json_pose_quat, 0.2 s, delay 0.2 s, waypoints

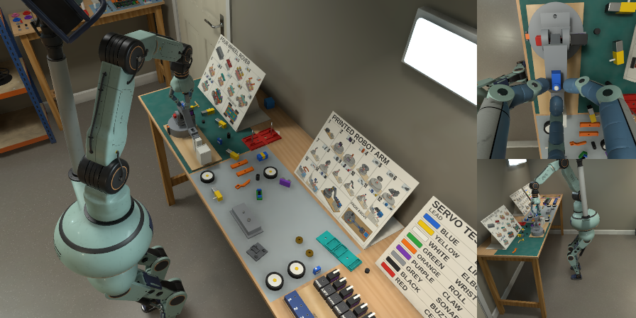R 375 310 1046, 0 10 -99, 85 -53 -6, 19, tips 0 -19 146, 16 9 146, -14 8 145. Base. Camera -54 -954 2008, 34 63 -70, 88 -48 -1
{"arm": {"position": [0.375, 0.310, 1.046], "rotation": [0.046, -0.874, -0.484, -0.025], "gripper": 0.019, "thumb": [0.000, -0.019, 0.146], "index": [0.016, 0.009, 0.146], "middle": [-0.014, 0.008, 0.145]}, "base": [0.000, 0.000, 0.000]}

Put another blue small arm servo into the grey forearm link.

{"arm": {"position": [0.378, 0.307, 1.128], "rotation": [0.044, -0.871, -0.489, -0.023], "gripper": 0.022, "index": [0.017, 0.010, 0.147], "middle": [-0.016, 0.009, 0.146]}, "base": [0.001, 0.000, 0.000]}
